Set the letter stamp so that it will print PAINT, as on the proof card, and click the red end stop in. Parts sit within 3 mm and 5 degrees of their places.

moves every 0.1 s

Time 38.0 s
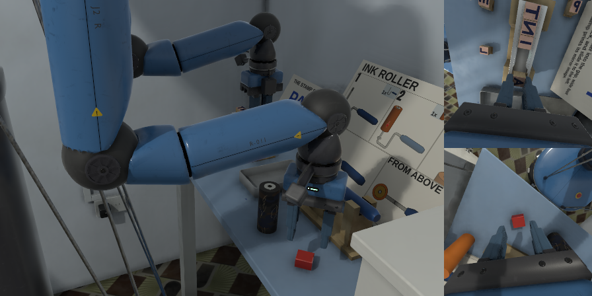C527 R539618394500600500406500534046e462564371 L526609498501600500592499540021e449561478

L500500499500499501500
L500501499499499502500
L500502500
L500503500499500501500
L500505500
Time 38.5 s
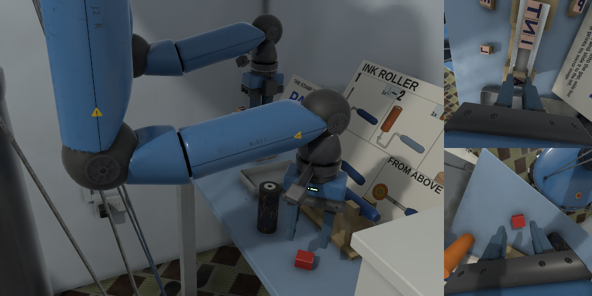C527 R539618394500600500406500534046e462564371 L526610498498600499591502540021e450561478

L500507500
L500507500
L500507500
L500504500
hold
hold
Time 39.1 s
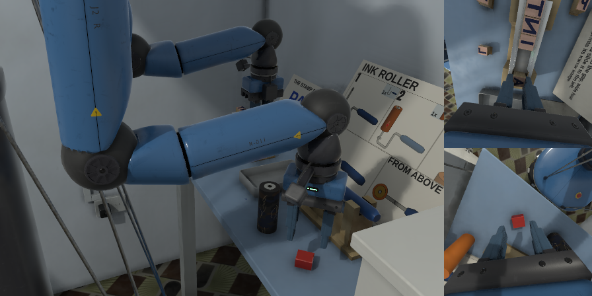C527 R538618394500600500406500534046e462564371 L526612498498600499591502540021e450561478

L498502503
L496502507
L493502513
L491502518
L491502520
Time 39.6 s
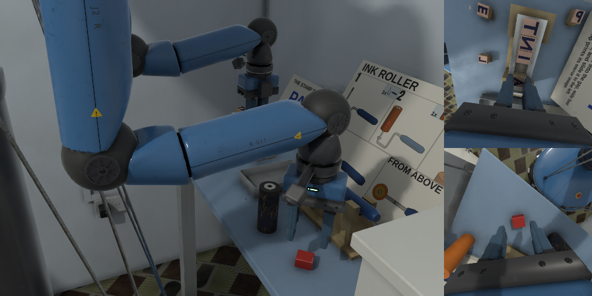C527 R538618394500600500406500534046e462564371 L523612504499600499592502540021e449561479

L492501518
L494501512
L497501507
hold
hold
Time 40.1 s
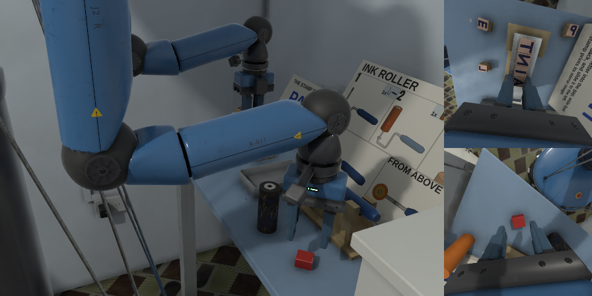C527 R539618394500600500406500534046e462564371 L522612508498600499592502540021e448561480

hold
hold
L499500501500500500514
L500500500501500500511
hold
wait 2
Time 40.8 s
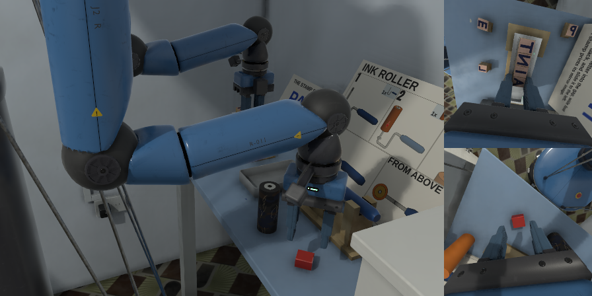C527 R539618394500600500406500534046e462564371 L522613508498600500592502540025e448561480

hold
hold
L500492501500498500500
L501485504500495500506
L502482511500486500500
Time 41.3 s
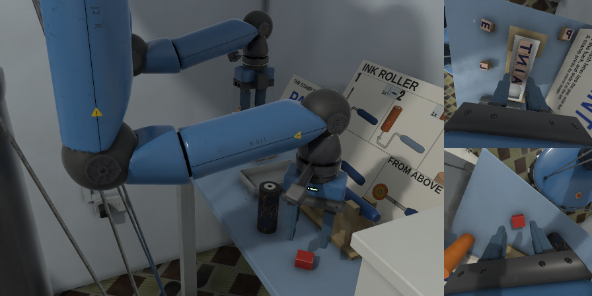C527 R538618394500600500406500534046e462564371 L522608510498600500589502546032e449561481

L503483518500477500500
L506487526500470500500
L509492532500465500500
L510497535501463500500
L510502535501462500500
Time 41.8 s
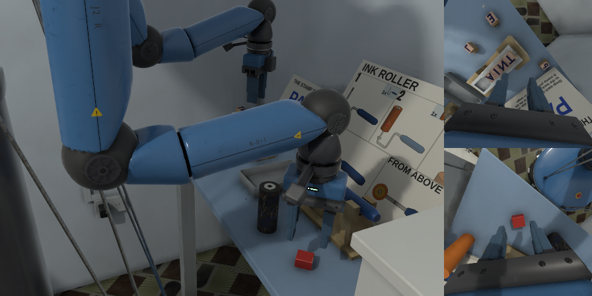C527 R539618394500600500406500534046e462564371 L525604524499600499551501586038e456558488

L511507534501462499500
L512511532501462499500
L511516529501463500500
L511520524501465500500
L509523516501471499500
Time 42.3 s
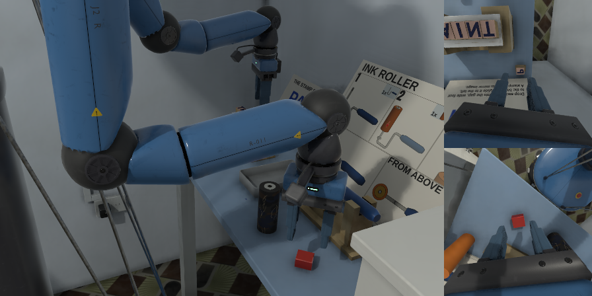C527 R538618394500600500406500534046e462564371 L531611541499600500481500598038e465552497

L506524508501478499500
L502521503500486499500
L501515501500494499500
L500508499
hold
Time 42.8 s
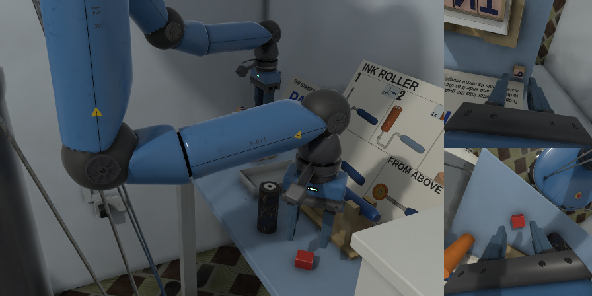C527 R538618394500600500406500534046e462564371 L533621543500600500459500591038e467550499

L500500500500500500500
hold
hold
L500505500
L500510501501501500500
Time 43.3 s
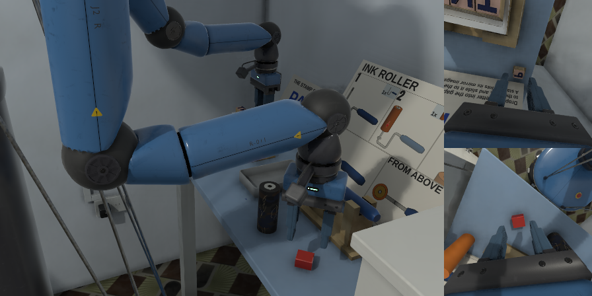C527 R538618394500600500406500534046e462564371 L533622543500600500459500591038e467550500

L500515501
L500518500
L500514500
L500508500500500500475
L500504500
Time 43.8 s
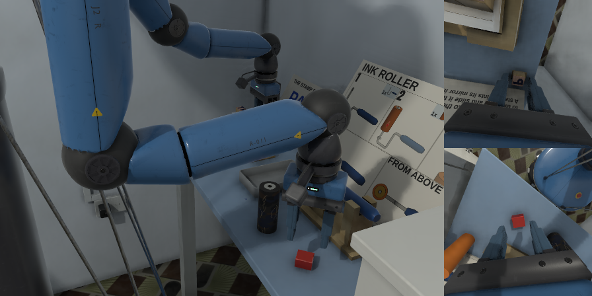C527 R539618394500600500406500534046e462564371 L533630544500600500460500592038e469548501

hold
L500500500
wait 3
L499500500500500500490
hold
hold
L500500500
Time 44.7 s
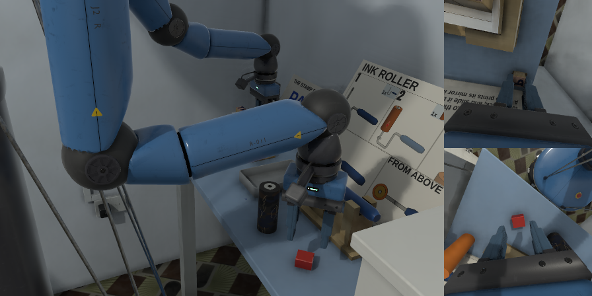C527 R539618394500600500406500534046e462564371 L533630544500600500460500592021e469548501

L500496500500501500500
L500488499500502500500
L501478494500509500500
L502469487500519500500
L502465480500528500500
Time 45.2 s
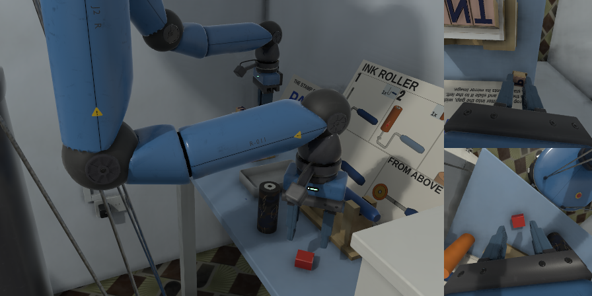C527 R539618394500600500406500534046e462564371 L534619540501600501480499598021e466551498

L501465473500534501500
L500468469500537501500
L498472465500538500500
L495477461499538500500
L493483458499538501500
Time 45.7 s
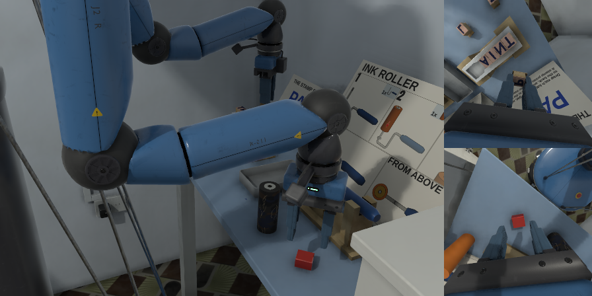C527 R539618394500600500406500534046e462564371 L533603521501600500548499588021e461556489

L491489456500538501500
L489494456500537500500
L489502460499533500500
L490511467499527500500
L492516477500518500500
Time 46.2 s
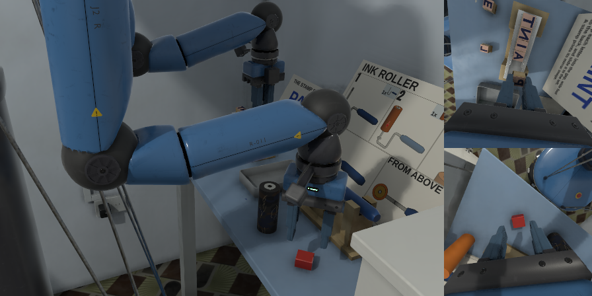C527 R538618394500600500406500534046e462564371 L527604500501600500590499544021e452561479

L496516488500509500500
L498512496
L500505499
L500501500
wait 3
L499501500501500501500
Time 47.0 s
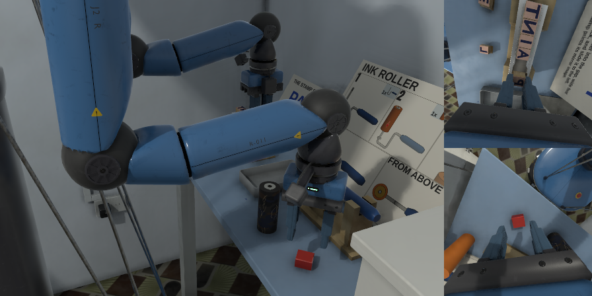C527 R538618394500600500406500534046e462564371 L526608498501600500592499540021e449561478

L499502500
L500503500
L500505501
L500506501
L500507500
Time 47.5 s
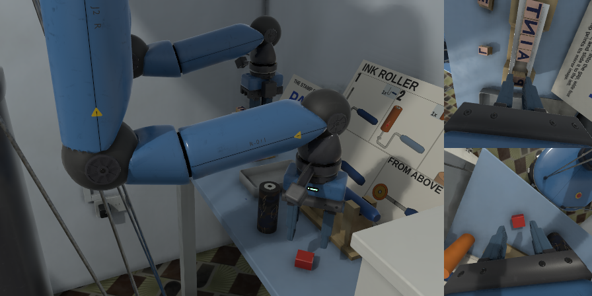C527 R538618394500600500406500534046e462564371 L526611498500600501592500540021e449561478

L500506499
hold
L500502500
hold
hold
L498502504
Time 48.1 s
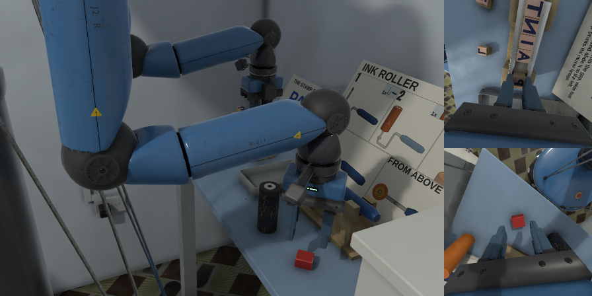C527 R538618394500600500406500534046e462564371 L526612498500600501592500540021e449561478

L496502508
L494502512
L493502514
L495502511
L496502507
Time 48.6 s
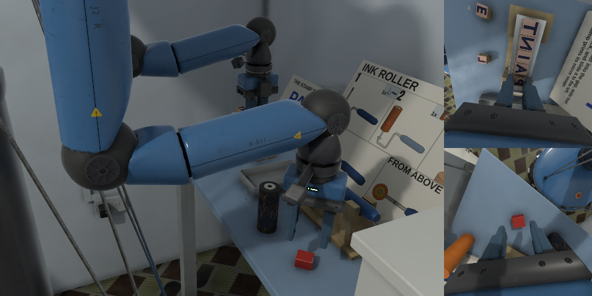C527 R538618394500600500406500534046e462564371 L524612503500600500592500540021e448562479

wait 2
L499502501
hold
L499502501500500500514
L500502501500500500511
L500502500
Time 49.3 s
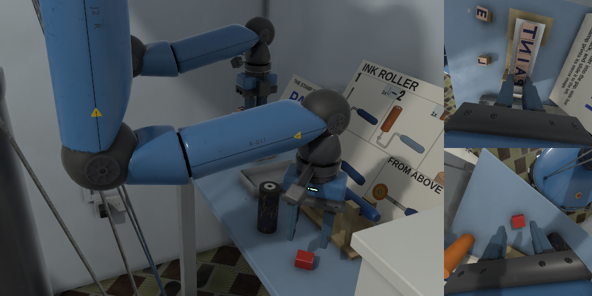C527 R538618394500600500406500534046e462564371 L524612504500600500592500540021e448562479

hold
hold
L500499500
hold
hold
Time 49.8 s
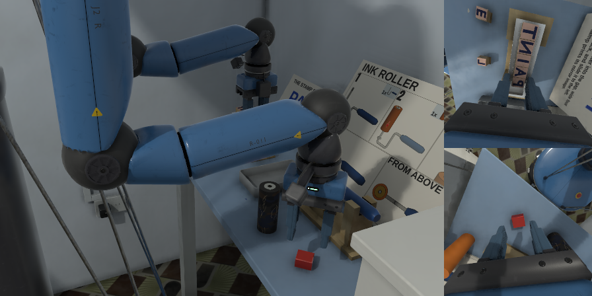C527 R539618394500600500406500534046e462564371 L524613504500600501592500540032e448562479

hold
R500492501 L498492501
R500487501 L494484503500500500506
R500495502 L483481509
R500506503 L472482515
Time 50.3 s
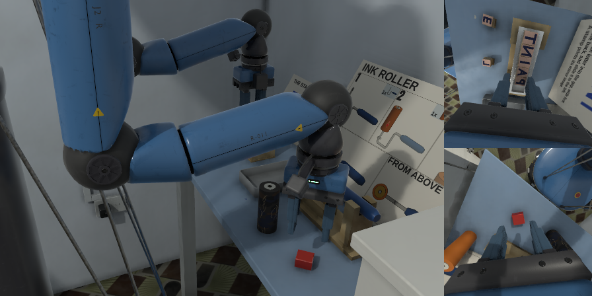C527 R539615394500600500406500534046e463564371 L520607506500600501592500540032e446562479

R501512502 L460492520
R501514500 L451503524
R500509500 L448512525
L450517523
L453518520500500501500
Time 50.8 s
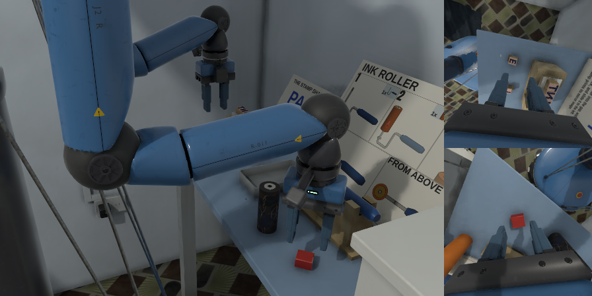C527 R539620395500600500406500534046e463564371 L494609518501600500592499540038e429565474

L458515516
L470509510
L482504506
L492501503
hold
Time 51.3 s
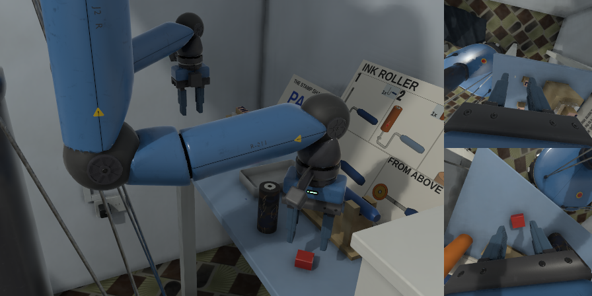C527 R539620395500600500406500534046e463564371 L480613523500600500592500540038e422565469

hold
R500506500
R500512499
R500516499
R500518500
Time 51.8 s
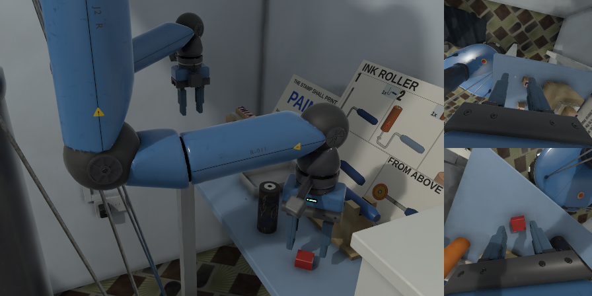C527 R539625395500600500406500534046e463564371 L480613523500600500592500540038e422565469

R500515500
R500509500500500499474
R500504500
R500502500 L499500500
R500501500
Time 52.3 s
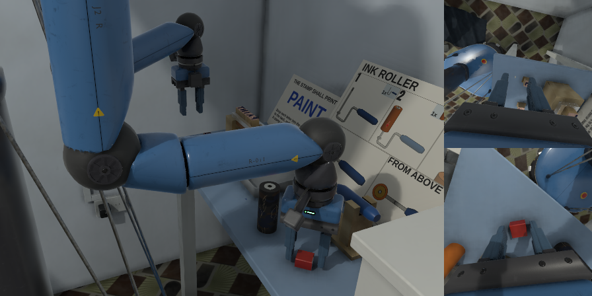C527 R539630395500600500406500534039e463564371 L480613523500600500592500540038e422565469

hold
hold
hold
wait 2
R499491501500501500500
R498480504500503500500
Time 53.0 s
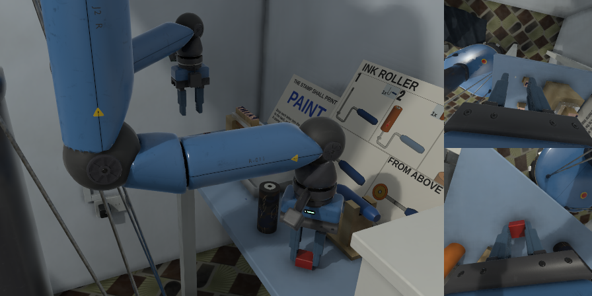C527 R539628395501600500406500535028e462564371 L480613523500600500592500540038e422565469

R496467510500509500500
R494456517501517500500
R492453523501525499500
R491457529502531498500
R492465536503534499500
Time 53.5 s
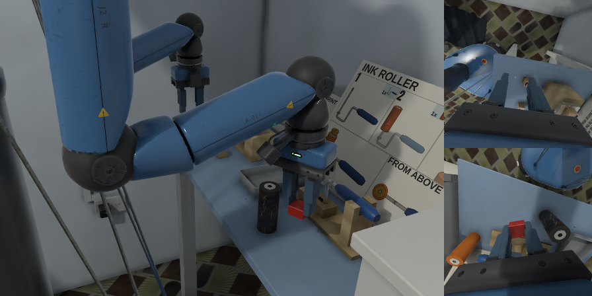C527 R535606405504600501426502567028e463564370 L480613523500600500592500540038e422565469

R493474543503534500500
R493484549503534500500
R493492553504534501500
R493498554503534502500
R494502555502535502500
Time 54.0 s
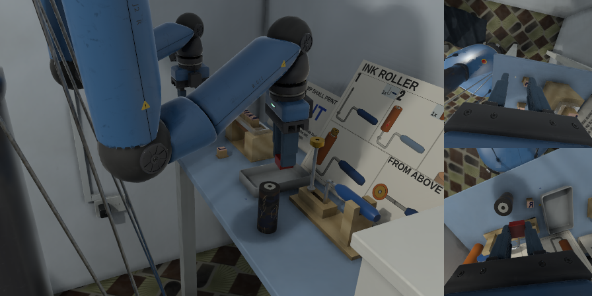C527 R531598432504600503482498598028e473564378 L480613523500600500592500540038e422565469

R494504554502535503500
R493504553501534503500
R493505553500534503500
R494505553500535502500
R495505552500535502500
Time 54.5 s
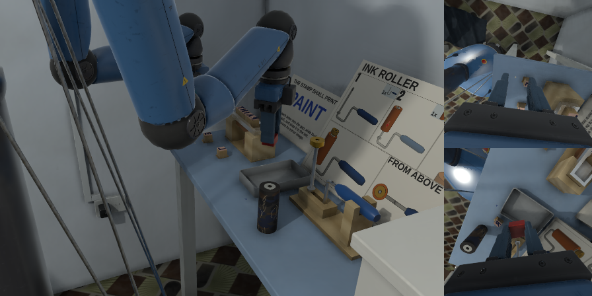C527 R528601461501600501546499589028e484561395 L480613523500600500592500540038e422565469

R495506552500534501500
R495507553500533501500
R495508553500532501500
R496508550501525500500
R498508544501516499500
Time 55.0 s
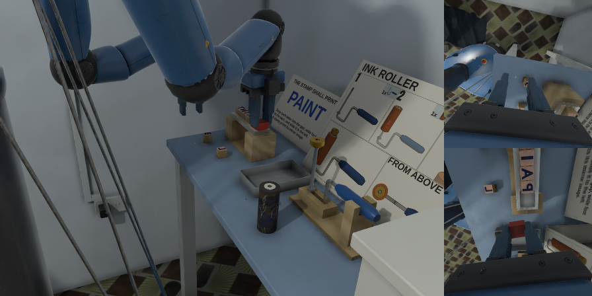C527 R525605489500600499588501548028e490550417 L480613523500600500592500540038e422565469

R501507532501509500500
R503506520501504500500
R503504509
R501501502
hold
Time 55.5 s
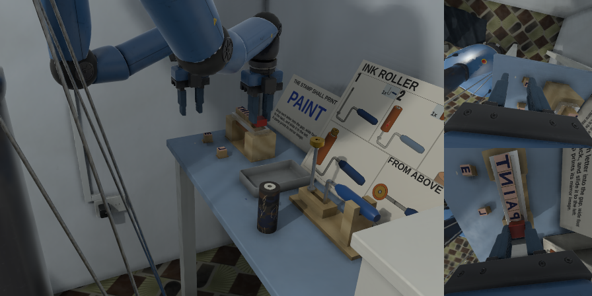C527 R526608499500600500592500540028e493543426 L480613523500600500592500540038e422565469

hold
R500501501
R499502502
R499503502
R500504501
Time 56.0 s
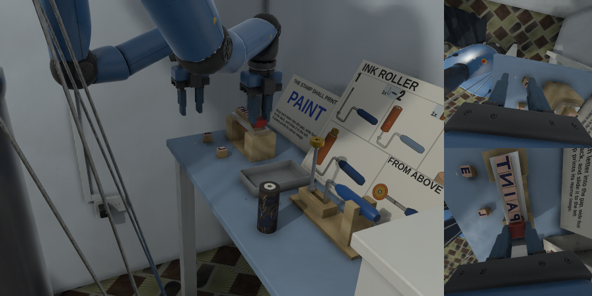C527 R526609499500600500591500540028e493543427 L480613523500600500592500540038e422565469

R500505500
R500506500
R500507500
R500506500
R500504500
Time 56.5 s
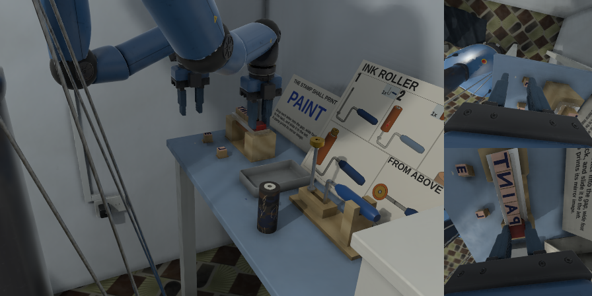C527 R526612499500600500591500540028e493542427 L480613523500600500592500540038e422565469

R500505500
hold
hold
R500503500
R500502500
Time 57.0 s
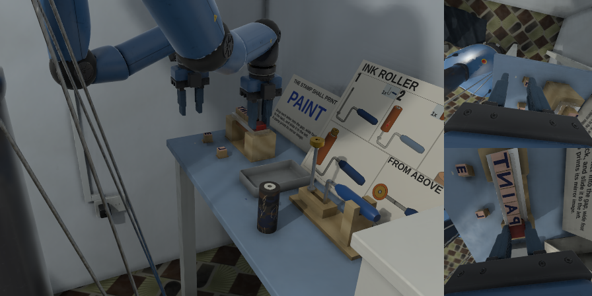C527 R526612499500600500591500540028e493542428 L480613523500600500592500540038e422565469

R500500500
R500499500
R500498500
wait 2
R500500500
R500502500501500500515
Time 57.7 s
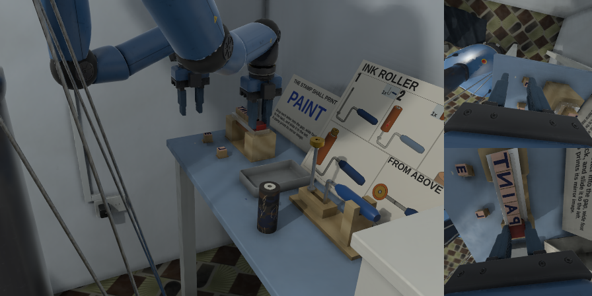C527 R526612499500600500591500540028e493542427 L480613523500600500592500540038e422565469

R500502500501500500510
hold
hold
hold
hold
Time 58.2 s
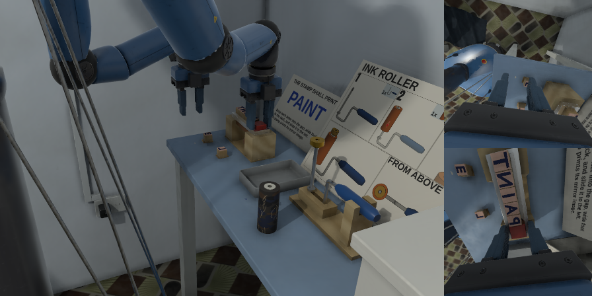C527 R526612499500600500591500540038e493543427 L480613523500600500592500540038e422565469

hold
hold
R498491500
R497481499
R493470497
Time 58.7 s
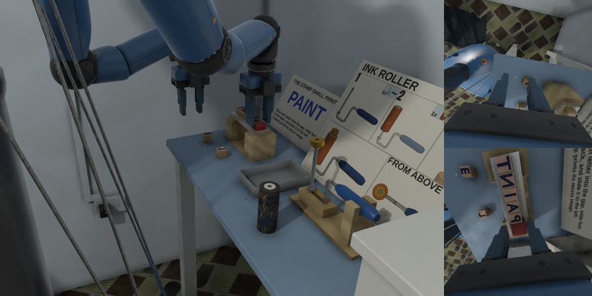C527 R525608499500600501591500540038e492544426 L480613523500600500592500540038e422565469

R489463495
R490463495
R493470496
R497486498
R499501500
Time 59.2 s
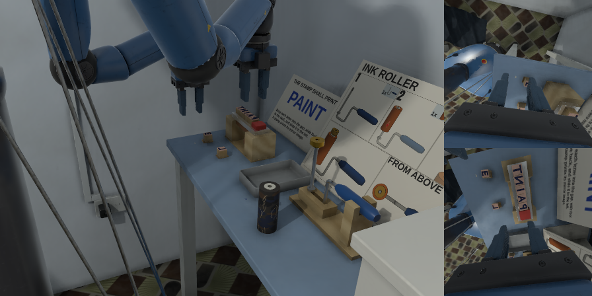C527 R521592497500600501591499540038e490546424 L480613523500600500592500540038e422565469

hold
hold
hold
hold
hold
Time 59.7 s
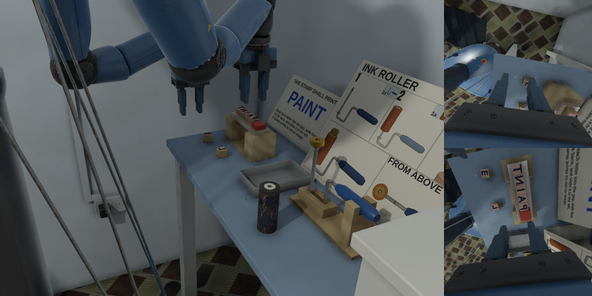C527 R521593497500600501591500540038e490546424 L480613523500600500592500540038e422565469

hold
hold
hold
R500500500
hold
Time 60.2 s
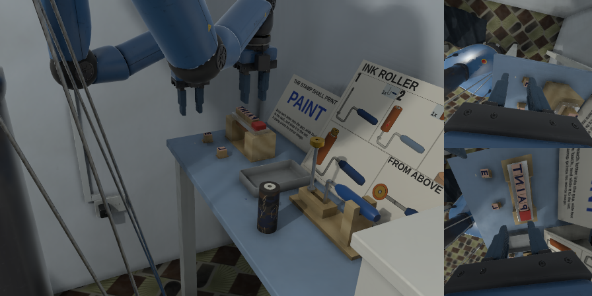C527 R521594497500600500591500540038e490546424 L480613523500600500592500540038e422565469

hold
hold
hold
hold
hold
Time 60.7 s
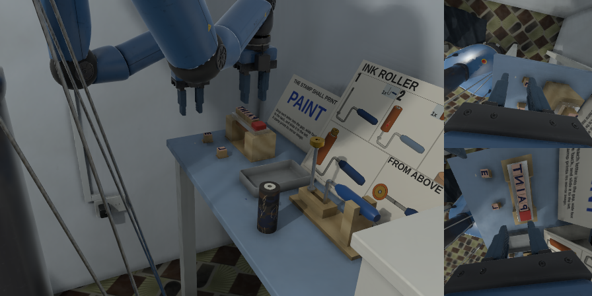C527 R521594497500600500591500540038e490546424 L480613523500600500592500540038e422565469

done
